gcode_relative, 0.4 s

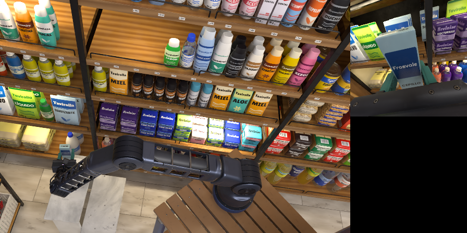R 834 437 778, 79 -55 -25, -57 -82 0, 48. Camera -6 661 2377, 36 -43 -83, -63 -77 13

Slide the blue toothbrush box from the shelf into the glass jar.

G91 G1 X0.3 Y0.4 Z-1.7 A0.0 B0.0 C0.0 S37.1
